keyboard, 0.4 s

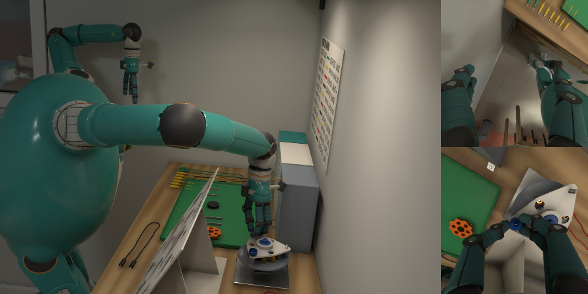R 129 590 1120, 0 100 -1, 43 -1 -90, 13, tips 0 -16 145, 12 15 146, -12 15 146. L -315 393 1760, 0 100 0, 34 0 -94, 126, tips 0 75 145, 12 -74 147, -12 -74 147. Base. Camera 691, 2 31 95, 100 -7 0

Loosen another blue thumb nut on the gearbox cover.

R> d3 e49 z8 thumb 0 -4 0 index 0 3 0 middle 0 3 0
